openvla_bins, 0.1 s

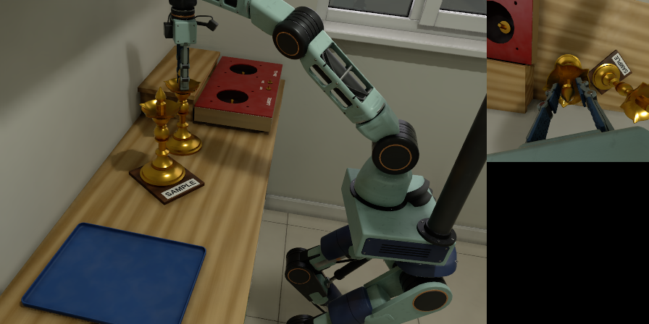R -179 -243 1227, -8 82 57, 28 56 -77, 39. Base. Camera 739, 9 -82 -57

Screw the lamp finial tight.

128 128 128 130 109 115 72 128 128 128
